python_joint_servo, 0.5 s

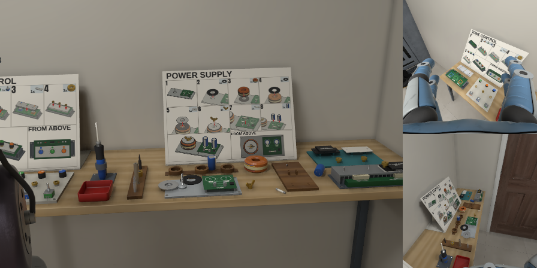R joints -20 -8 138 -41 -22 115, 758 237 382, 75 54 -37, 62 -77 13, 126, tips 18 -74 147, 18 74 147, -18 74 147, -18 -74 147. Torso joints 380. Base. Camera -61 -240 476, 95 -3 -32, -4 -100 -2
arm.servo_j([-0.350, -0.142, 2.408, -0.714, -0.388, 2.001])
arm.gripper.move(0.126)
arm.move_thumb(0.018, -0.074, 0.147)
arm.move_index(0.018, 0.074, 0.147)
arm.move_middle(-0.018, 0.074, 0.147)
arm.move_ring(-0.018, -0.074, 0.147)
torso.move(0.380)
base.move(0.000, 0.000, 0.000)

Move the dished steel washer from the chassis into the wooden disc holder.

arm.servo_j([-0.350, -0.141, 2.407, -0.716, -0.389, 2.003])
base.move(0.040, 0.001, -0.202)
